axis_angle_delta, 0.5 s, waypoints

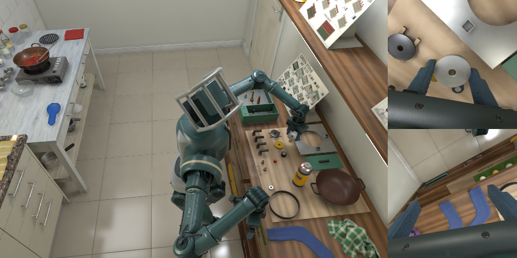R 271 -366 297, 0 0 -100, 0 100 0, 110. L 530 296 99, 0 0 -100, 71 -71 0, 55. Base. Camera 139 -852 1390, -12 65 -75, 99 16 -1

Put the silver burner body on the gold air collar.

right position: 0.0 0.0 0.0
left position: -10.3 15.5 7.6; rotation: 0.02 0.01 -1.00 14.0; gripper: 4.5
base: 0.0 0.0 0.0
